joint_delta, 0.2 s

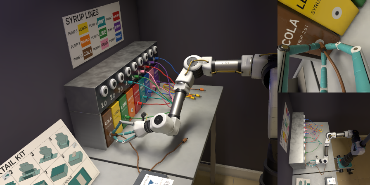R joints 94 4 -127 90 18 -74 -56, 767 109 936, 92 -2 -39, -39 1 -92, 11, tips 0 -17 197, 9 4 198, -7 5 198. Torso joints 338. Base. Camera 128 1101 1681, 40 -82 -41, -91 -39 -10

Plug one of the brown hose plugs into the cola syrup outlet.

R499500500492501507498527t500529489i460478476m539474475 B500500500
